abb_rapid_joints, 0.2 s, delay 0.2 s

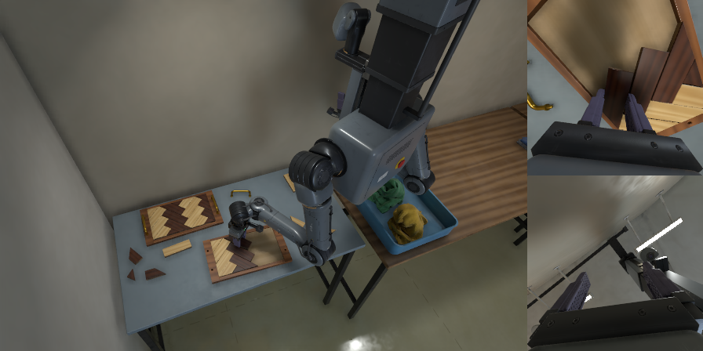R joints -35 7 0 138 -2 66 -1, 267 -229 557, 17 13 98, -8 99 -12, 94. L joints -22 -1 7 113 57 -92 -43, 257 350 37, 0 0 -100, -36 93 0, 38. Torso joints 512. Camera -336 798 1305, 48 -46 -75, -66 -75 4
T_ROB_R: MoveAbsJ [-34.5,7.4,0.5,138.4,-2.1,66.2,-1.2], vmax, fine, tool0;
T_ROB_R: g_MoveTo 94.0;
T_ROB_L: MoveAbsJ [-22.0,-1.2,7.3,113.0,57.3,-91.7,-43.2], vmax, fine, tool0;
T_ROB_L: g_MoveTo 38.3;
Set_torso [512.4];

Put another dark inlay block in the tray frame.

T_ROB_L: MoveAbsJ [-21.6,-1.1,7.5,112.6,57.2,-91.9,-43.2], vmax, fine, tool0;
T_ROB_L: g_MoveTo 35.3;
